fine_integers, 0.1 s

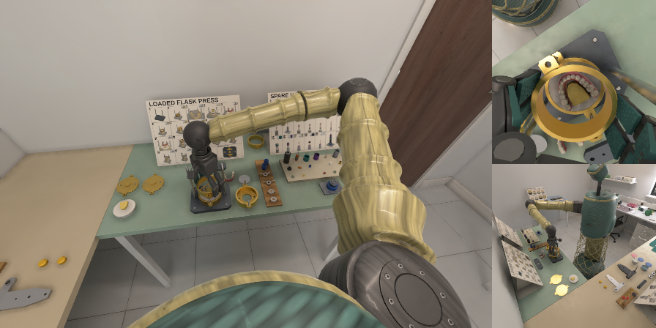R 597 -193 868, -1 0 -100, 95 31 -1, 90. Base. Head -33 44. Camera 119 -46 1444, 60 -40 -70, -55 -83 0
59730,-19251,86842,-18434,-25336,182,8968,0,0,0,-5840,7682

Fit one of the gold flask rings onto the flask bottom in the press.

59720,-19159,86611,-18429,-25330,40,7988,-2,1,2,-5814,7683
